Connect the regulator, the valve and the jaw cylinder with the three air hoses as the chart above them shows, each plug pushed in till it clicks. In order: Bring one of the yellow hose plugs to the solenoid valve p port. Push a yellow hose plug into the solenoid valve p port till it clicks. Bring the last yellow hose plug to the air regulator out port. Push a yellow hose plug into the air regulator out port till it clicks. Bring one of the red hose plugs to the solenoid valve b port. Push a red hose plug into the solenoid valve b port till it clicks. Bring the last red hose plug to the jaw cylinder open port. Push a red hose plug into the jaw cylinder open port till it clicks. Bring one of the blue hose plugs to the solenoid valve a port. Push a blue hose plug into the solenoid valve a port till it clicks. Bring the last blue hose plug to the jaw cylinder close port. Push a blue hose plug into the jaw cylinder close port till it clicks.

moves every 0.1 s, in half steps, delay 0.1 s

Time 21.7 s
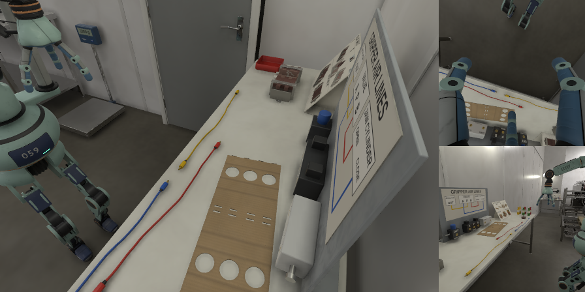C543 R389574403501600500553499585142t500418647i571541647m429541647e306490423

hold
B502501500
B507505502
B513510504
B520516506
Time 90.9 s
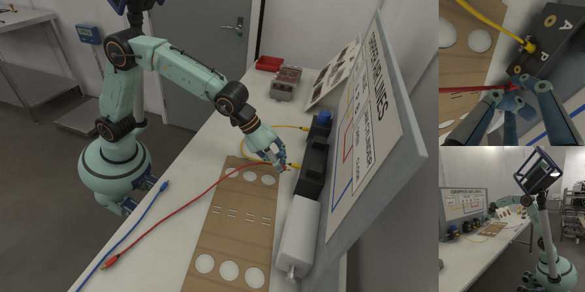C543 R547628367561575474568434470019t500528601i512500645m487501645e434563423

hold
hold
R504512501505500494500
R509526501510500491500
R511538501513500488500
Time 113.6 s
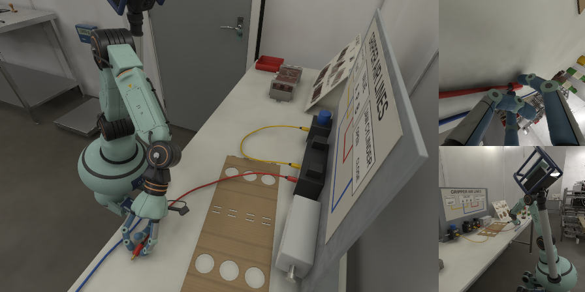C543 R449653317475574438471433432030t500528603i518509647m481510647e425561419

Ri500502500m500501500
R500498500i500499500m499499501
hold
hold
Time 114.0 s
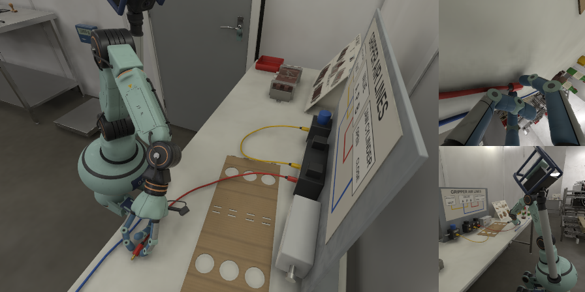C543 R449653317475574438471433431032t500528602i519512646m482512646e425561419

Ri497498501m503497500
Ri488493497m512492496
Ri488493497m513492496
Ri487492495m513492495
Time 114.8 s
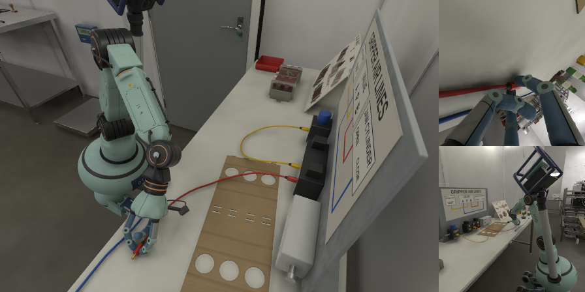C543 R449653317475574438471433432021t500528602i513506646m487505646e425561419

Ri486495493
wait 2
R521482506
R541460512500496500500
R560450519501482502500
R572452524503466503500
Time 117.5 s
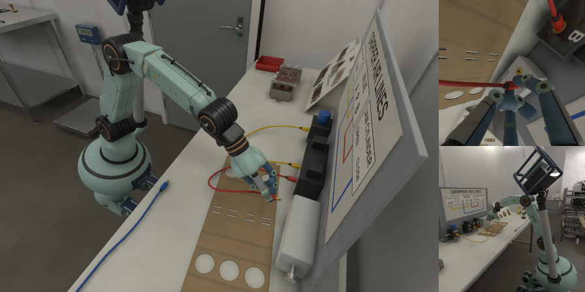C543 R536628341556574463572434478020t500528602i513503646m487502646e433565418

R500498500499498498500
hold
R500500500
Ri489499497m512498496
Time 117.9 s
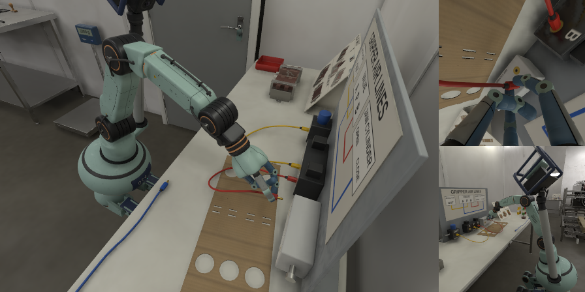C543 R536628341557574463572434479020t500528602i513503646m487502646e434565418

Ri481495490m519496490
hold
Rt500500498
Ri482497490
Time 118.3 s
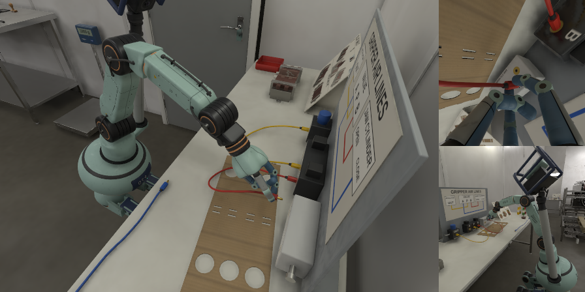C543 R536628341557574463572434479020t500528603i513501646m488501646e434565418

hold
Rm519498490
hold
hold
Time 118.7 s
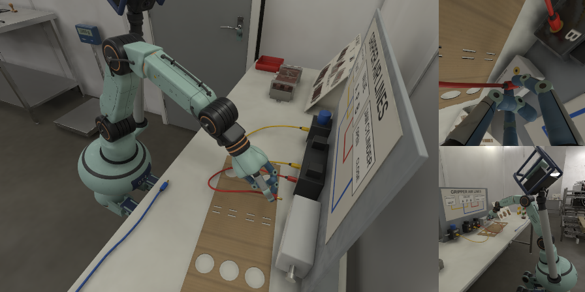C543 R536628341557574463572434479020t500528601i513501645m488501645e434565418

hold
hold
hold
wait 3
R503512497501502502500
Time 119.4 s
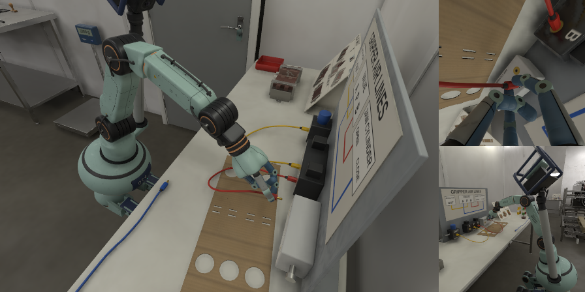C543 R536628341557574463572434479019t500528601i513501645m488501645e434565418

R507524496
R511534495500502500500
R509536495500504500500
R509536495500504500500
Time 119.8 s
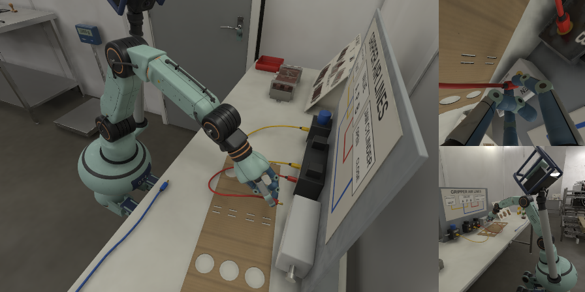C543 R538633340556574462572434478020t500528601i513501645m488501645e436566417

R509528495
R511516495500502500500
R513506494
hold
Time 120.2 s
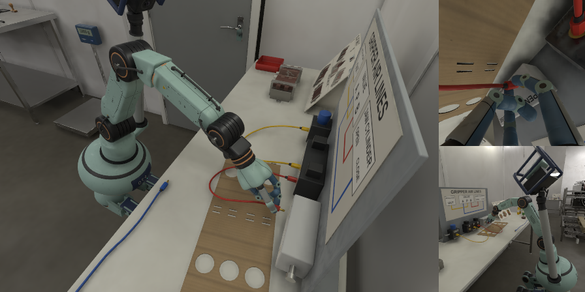C543 R540638339555574462572435476019t500528601i513501645m488501645e439568415

hold
hold
hold
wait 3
R505500496
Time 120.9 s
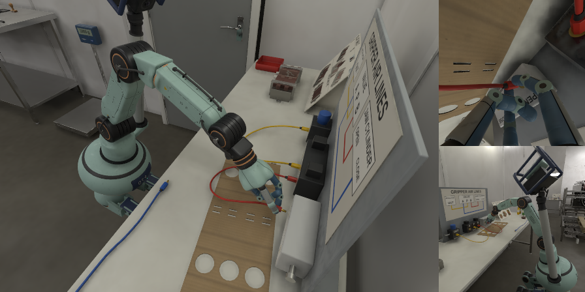C543 R540638339555574461572435477020t500528601i513501645m488501645e439569414

R511498495
R511500495
R511500495
R511498495
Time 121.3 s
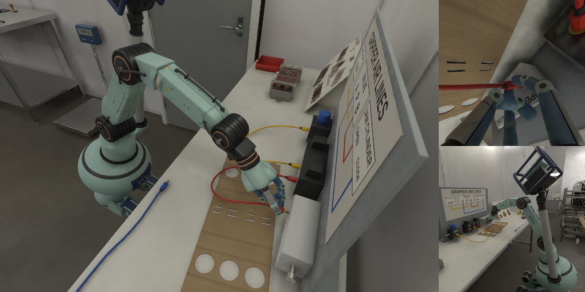C543 R542638338555574461572435476019t500528601i513501645m488501645e441570413

R513498494
R517498493
R517500493
R515502493
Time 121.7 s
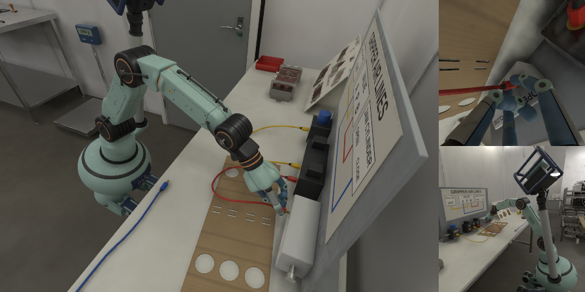C543 R544638337555574462572435476020t500528601i513497643m488497644e442572412

R510502497
R502502499
R498502501
R499502502
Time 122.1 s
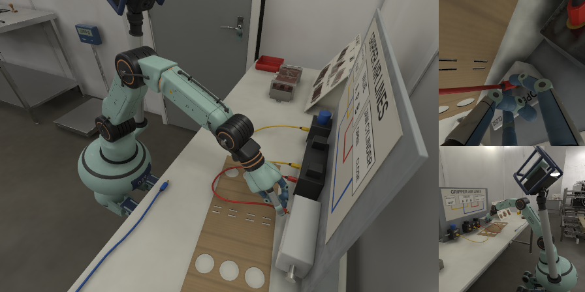C543 R545638337555574461572435476020t500528601i513496643m488497643e443572412

hold
hold
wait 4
Rt500500501i508505499m492505499
Rt500500502
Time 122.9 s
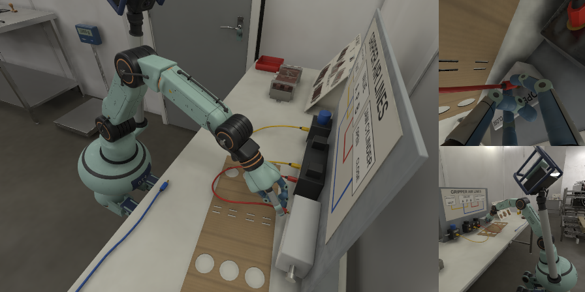C543 R544638337555574461572435476020t500528601i513498644m488498644e442572412

Ri508505499m492505499
R500500500i509506499m492506499
Rt500500498i503506502m496507502
Ri499506503m500506503
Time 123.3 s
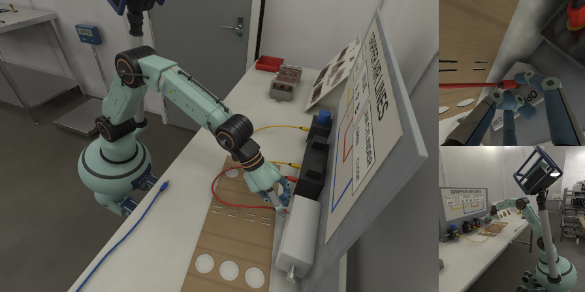C543 R545638337555574461572435477030t500528603i521503642m480503643e443572412

Ri496504503m503504503
Ri496503502m504502502
hold
Rt500500501i499501501m502501501
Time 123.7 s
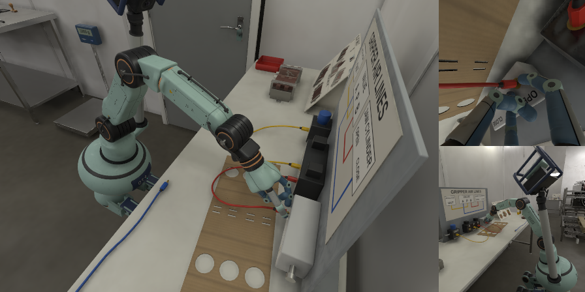C543 R545638337555574461572435477032t500528600i520509645m480509646e442572412

Rt500500502i499501501
Ri499501501
R498502501i498502501
R486506502506498498500i498502501
R472510504513496496500i499502501
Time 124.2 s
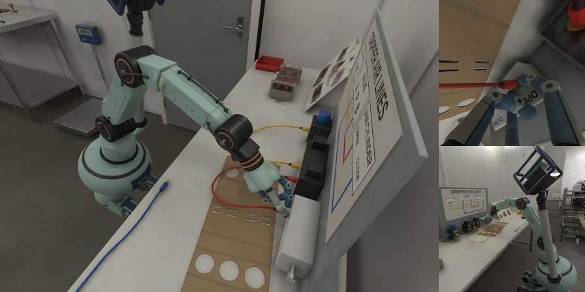C543 R544638337555574462572435476031t500529602i518511647m482510647e442572412

R464514507519496494500i501500500
R469512508519496494500i501499499
R482506503513498496500
hold
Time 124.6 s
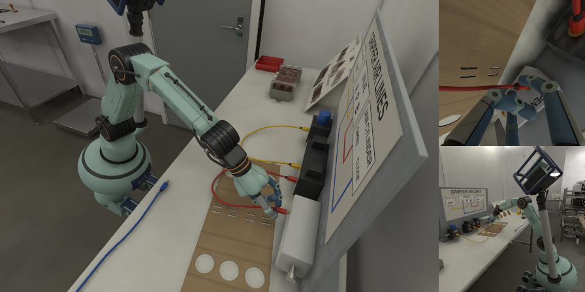C543 R538641339559576473570435470031t500528602i518511647m482510647e439570412

hold
hold
Ri492495500m508495500
Rm509495500
Ri491494499m509495499
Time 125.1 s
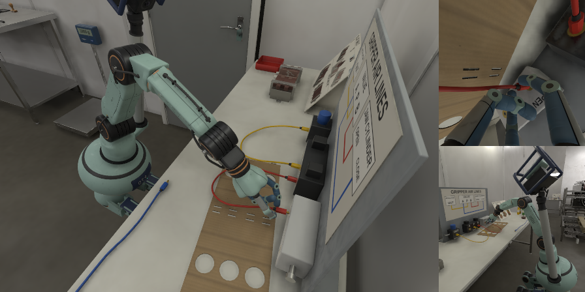C543 R537641339559576474570435469029t500529602i517510647m483510647e438570411

Ri490494498m508496498
Ri490495498m510495497
Ri490497498m512494496
Ri487497496m513494495
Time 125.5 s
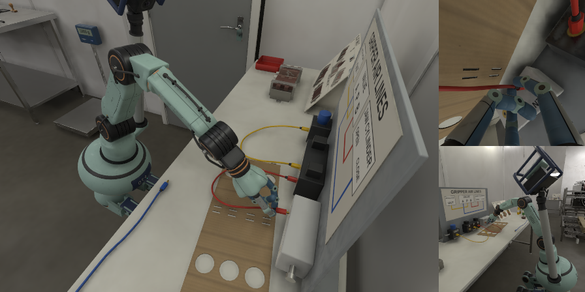C543 R537641339559576474570435469018t500528602i510504647m489505647e438570411

Ri483497493m516494493
Rt500500498i480497489m519493489
Ri479500490m519494489
hold
hold
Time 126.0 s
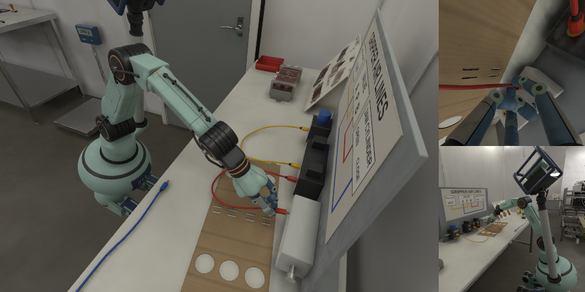C543 R538641339559576474570435470016t500528600i509503648m490504648e438570411

R504496501
R511490501
R516490497t500500501i495501496m506500496
R521492494500500500500t500500502i495505497m510502495
R522496491i494511497m513507494
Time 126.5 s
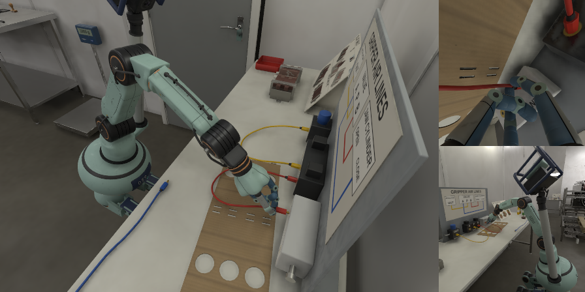C543 R539640339559577474570436469016t500528601i509499647m489500647e439570411

R522498491i491512497m515508494
R521498494t500500499i491511498m515508495
R517496495t500499498i490511500m514508498
R513498494
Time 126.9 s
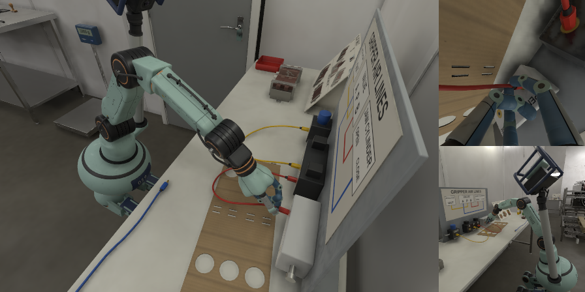C543 R541639338558577474571436469015t500528602i510498644m492498643e441572410

R511500496
R501502502
R492502507
R491500505
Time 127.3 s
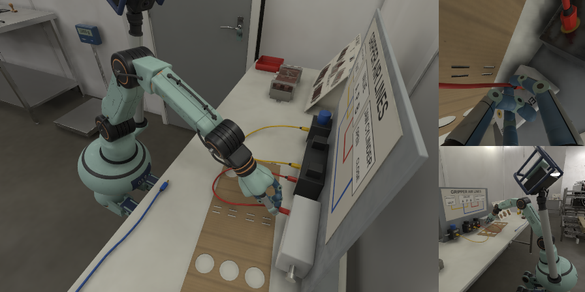C543 R541639338559577474570436469015t500527600i511499646m492499645e440571410

hold
Rt500501502i490498496m505499497
Ri484497494m507498495
Rt500500499i498503498m493505500
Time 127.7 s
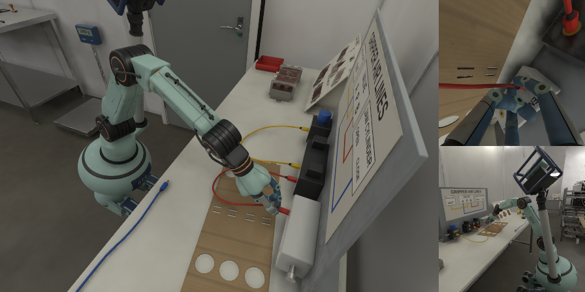C543 R539640339559577474570436469017t500527601i511504647m492504647e439570411

Ri506508499m493507499
Ri507507499m495509499
Ri507506499m495509499
Rt500500501i510505501m495504501
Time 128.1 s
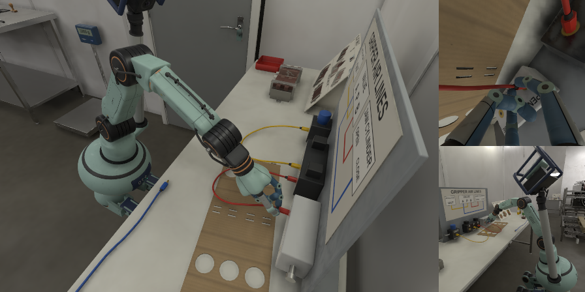C543 R539639339559576474570436470024t500528600i513508646m485509646e439570411

Ri505501501m497499501
Rt500501502i501499501m499497501
hold
hold
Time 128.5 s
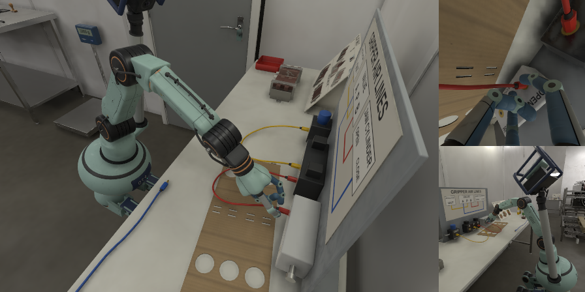C543 R539639339559576474570436470033t500528601i520511647m481512647e439570411

hold
R476482510500494500500
R448464520500486500500
R416458528500470500500
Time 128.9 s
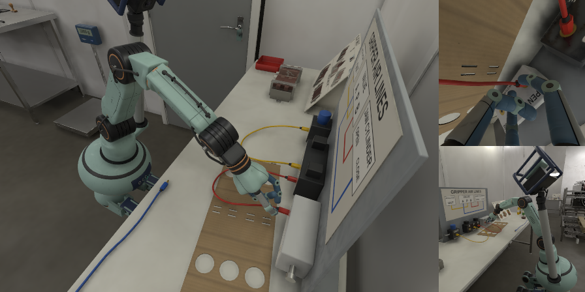C543 R536637340560576476571435472031t500529602i518510647m482511647e438569412

R401466531502456499500
R394478530502446499500
R399490531502442499500
R403498530502442499500
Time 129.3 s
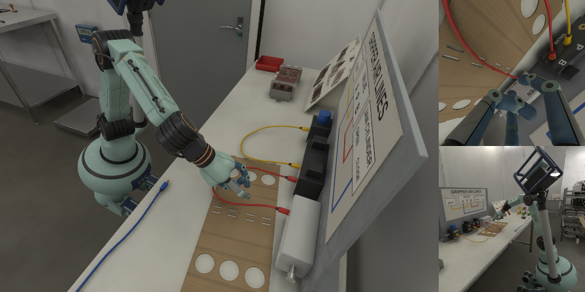C543 R515630347565576496576435497031t500529602i518510647m482511647e426562418

R404500528502442499500
R403502526502442499500
R407506524502442501500
R406506527502442501500
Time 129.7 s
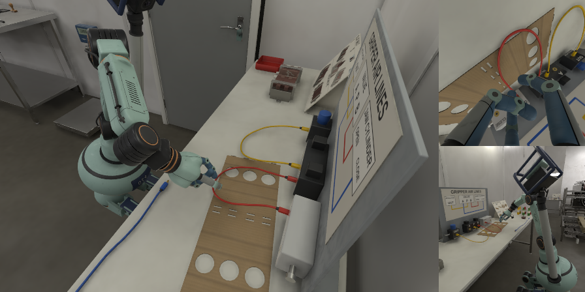C543 R494630353562575523570434528031t500529602i518510647m482511647e422561417

R406506527504442501500
R404510528504442501500
R404518528502442501500
R406538527502442501500
